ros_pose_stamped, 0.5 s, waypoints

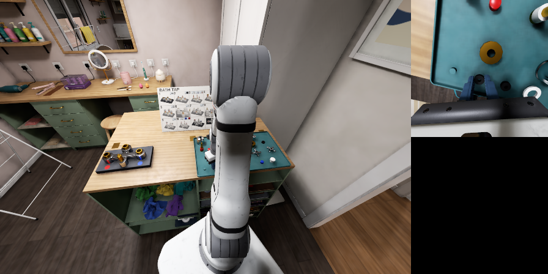R 355 -172 27, -1 0 -100, -3 -100 0, 21. Base. Head -31 43. Camera -5 107 657, 63 -38 -68, -51 -86 0
pose: {position: {x: 0.3548, y: -0.1720, z: 0.0269}, orientation: {x: -1.000, y: 0.014, z: 0.003, w: 0.001}}
gripper: {position: 0.0214}
base: {forward: 0.0000, left: 0.0000, turn_left: 0.000}
head: {pan: -0.539, tilt: 0.745}

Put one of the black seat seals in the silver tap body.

pose: {position: {x: 0.3649, y: -0.1594, z: 0.0497}, orientation: {x: -1.000, y: 0.014, z: 0.003, w: 0.001}}
gripper: {position: 0.0121}
base: {forward: -0.0001, left: 0.0000, turn_left: 0.000}
head: {pan: -0.537, tilt: 0.745}
